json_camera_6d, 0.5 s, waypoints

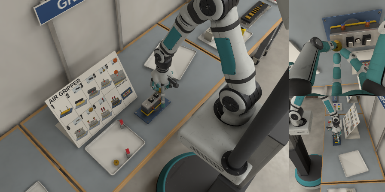R 83 -41 1369, -1 59 81, -97 -21 14, 16, tips 0 -15 145, 112 -36 129, 9 13 145, -10 14 145, -109 -36 133. Base. Camera 1217, 1 -58 -81
{"arm": {"position": [0.083, -0.041, 1.369], "rotation": [-0.248, 0.783, -0.570, -0.969, -0.208, 0.137], "gripper": 0.016, "thumb": [0.000, -0.015, 0.145], "index": [0.112, -0.036, 0.129], "middle": [0.009, 0.013, 0.145], "ring": [-0.010, 0.014, 0.145], "little": [-0.109, -0.036, 0.133]}, "base": [0.000, 0.000, 0.000]}

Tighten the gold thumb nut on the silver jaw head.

{"arm": {"position": [0.083, -0.040, 1.368], "rotation": [0.726, 0.557, -0.404, -0.688, 0.588, -0.426], "gripper": 0.014, "thumb": [0.000, -0.017, 0.146], "index": [0.112, -0.036, 0.130], "middle": [0.010, 0.014, 0.146], "ring": [-0.009, 0.013, 0.147], "little": [-0.112, -0.036, 0.130]}, "base": [0.000, 0.000, 0.000]}
